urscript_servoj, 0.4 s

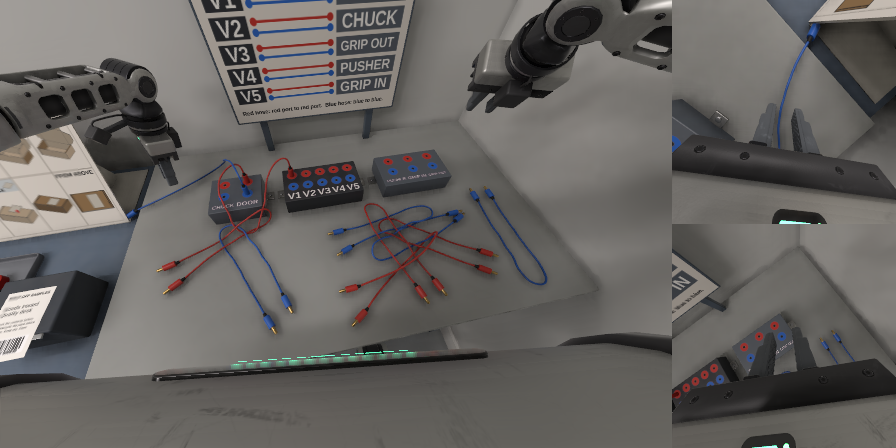R joints 99 64 -91 114 64 -80 -113, 509 -302 228, 55 -15 -82, -26 -97 0, 24. L joints 86 39 -105 55 89 -87 -34, 530 384 57, -17 20 -96, 78 63 0, 23. Torso joints 420. Base. Head -3 57. Camera 109 -4 460, 54 -3 -84, -6 -100 0
servoj([1.7192, 1.1150, -1.5938, 1.9968, 1.1167, -1.3973, -1.9636]) # right
rq_move(200) # right
servoj([1.5078, 0.6853, -1.8333, 0.9657, 1.5520, -1.5148, -0.5964]) # left
rq_move(202) # left
set_torso([0.420])
set_base([0.000, 0.000, 0.0000])
set_head([-0.0590, 1.0006])

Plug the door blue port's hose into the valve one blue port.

servoj([1.4390, 0.6673, -1.8276, 0.9350, 1.5348, -1.4567, -0.5948]) # left
set_base([0.000, 0.000, 0.0003])
set_head([-0.0573, 0.9984])
